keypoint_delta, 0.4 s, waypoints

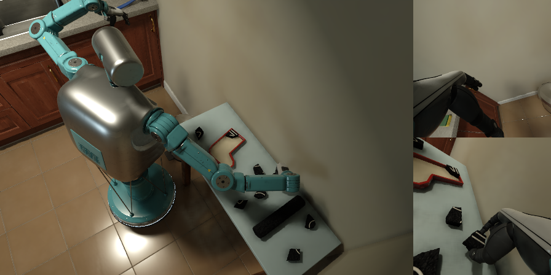R 412 1193 506, 0 100 0, 21 0 98, 25, tips 15 18 124, 15 73 126, 6 44 64. L -397 925 1206, 0 100 0, -58 0 -82, 96, tips 15 12 123, 21 -106 124, 4 -106 125. Base. Camera 2055, 5 86 52, 100 -6 0

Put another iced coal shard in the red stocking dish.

R467472544498500517500500486t500513498i501487498m500501499 L500500500
